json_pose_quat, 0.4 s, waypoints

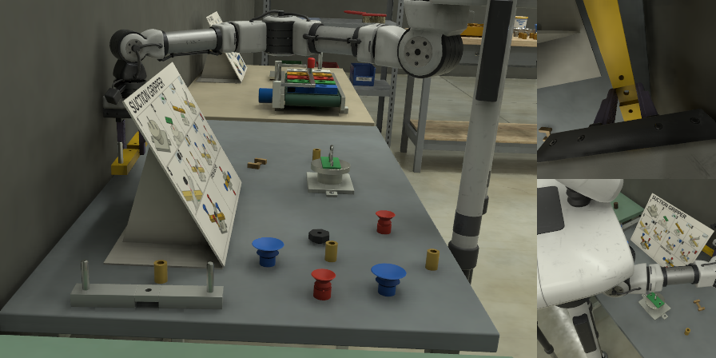R 837 187 69, 0 0 -100, 93 37 0, 32. Base. Camera 84 1339 452, 33 -89 -31, -93 -36 3
{"arm": {"position": [0.837, 0.187, 0.069], "rotation": [0.001, -0.562, -0.827, 0.000], "gripper": 0.032}, "base": [0.000, 0.000, 0.000]}

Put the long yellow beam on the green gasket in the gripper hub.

{"arm": {"position": [0.783, 0.042, 0.093], "rotation": [0.003, -0.566, -0.825, -0.001], "gripper": 0.000}}
